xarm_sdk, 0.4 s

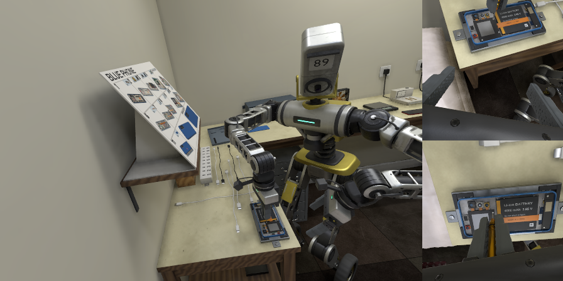R 481 63 61, 1 0 -100, -48 -88 0, 9. L 406 189 67, 25 -56 -79, -92 -40 0, 107. Base. Camera 899 425 612, -51 -75 -41, -77 62 -17
right.set_servo_cartesian([480.7, 63.5, 60.6, -179.8, -0.3, -28.6])
right.set_gripper_position(71)
left.set_servo_cartesian([406.4, 189.3, 66.8, -179.8, -38.0, -66.7])
left.set_gripper_position(830)
base.move(0.0, 0.0, 0.0)

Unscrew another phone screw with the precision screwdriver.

right.set_servo_cartesian([480.6, 63.3, 61.0, -179.9, -0.1, -78.0])
right.set_gripper_position(0)
left.set_servo_cartesian([406.5, 189.3, 67.3, -179.8, -38.0, -66.7])
base.move(-0.1, 0.0, 0.0)
